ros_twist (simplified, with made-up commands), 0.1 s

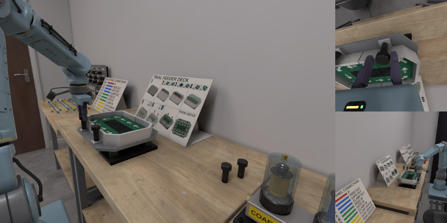R 303 342 118, 0 0 -100, 0 100 0, 37. Base. Camera 124 -380 315, 64 73 -26, 75 -66 2

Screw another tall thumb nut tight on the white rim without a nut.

twist: {linear: {x: -0.030, y: -0.021, z: -0.002}, angular: {x: -0.02, y: 0.09, z: 2.10}}
gripper: {position: 0.037}
cmd_vel: {linear: {x: 0.000, y: 0.000}, angular: {z: 0.00}}
